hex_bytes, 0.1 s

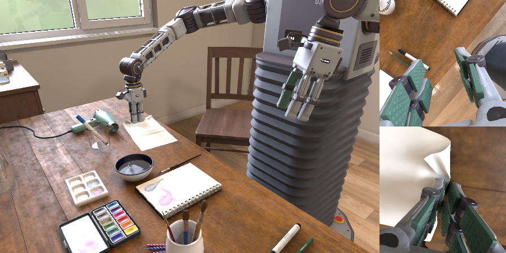R -244 516 1144, 0 100 0, -48 0 88, 9. L 235 246 595, -26 97 -1, -4 0 100, 45. Camera 535, -1 44 90, 100 2 0

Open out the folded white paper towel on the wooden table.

8038077FC800800800DD080080080080080080099B
